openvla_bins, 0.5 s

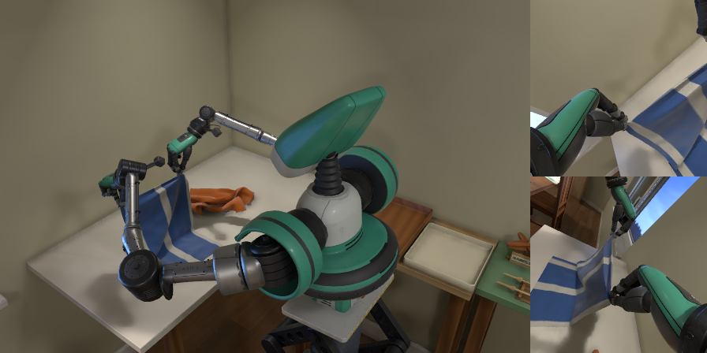R -296 -18 1614, -12 89 44, -83 15 -54, 0, tips 14 42 125, 25 52 126, 5 47 126, -10 43 56, -22 42 51. L -446 75 1443, -13 78 61, 69 51 -51, 0, tips 15 -39 126, 24 -50 125, 8 -49 127, -10 -43 56, -22 -42 51. Base. Camera 1072, 0 -86 -51

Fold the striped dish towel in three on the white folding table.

125 128 128 127 129 130 0 128 128 128 128 128 128 128 128 128 128 128 128 128 128 128 123 112 123 128 126 127 0 128 128 128 128 128 128 128 128 128 128 128 128 128 128 128 128 128 128
